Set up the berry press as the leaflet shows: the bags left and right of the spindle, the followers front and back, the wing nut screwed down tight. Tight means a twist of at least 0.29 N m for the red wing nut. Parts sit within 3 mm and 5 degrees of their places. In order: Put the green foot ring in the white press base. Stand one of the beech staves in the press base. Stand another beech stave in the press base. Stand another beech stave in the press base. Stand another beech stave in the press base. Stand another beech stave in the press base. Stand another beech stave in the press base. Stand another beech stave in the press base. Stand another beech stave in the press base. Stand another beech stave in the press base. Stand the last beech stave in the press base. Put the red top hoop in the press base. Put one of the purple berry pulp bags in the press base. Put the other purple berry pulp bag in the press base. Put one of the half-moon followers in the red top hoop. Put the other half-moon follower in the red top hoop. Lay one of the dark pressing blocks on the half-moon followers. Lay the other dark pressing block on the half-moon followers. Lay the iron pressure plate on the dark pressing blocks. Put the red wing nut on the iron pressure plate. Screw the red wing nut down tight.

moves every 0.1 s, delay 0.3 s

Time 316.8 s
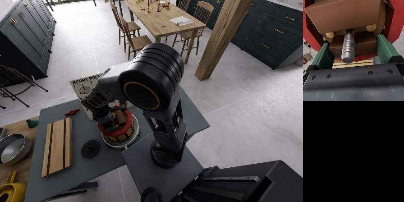C555 R443643314500600500540500408092e501537287

R500491500
R499480499
R495470497
R488468493500500500460
R476487485500499500460
R464509478499499500460
R460523475499499499500
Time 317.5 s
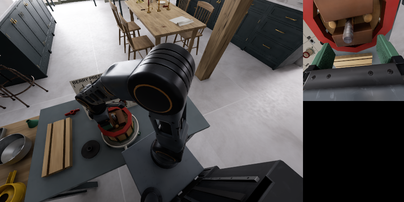C555 R442633313500600500540500408092e506536285

R461527475500499500460
R463529475
R463531476
R465534477
R468537479499499501500
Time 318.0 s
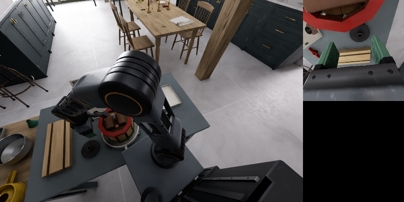C555 R423640301501600500541500409068e492540285

R476544484
R484550489
R491550493
R496546496
R498537498
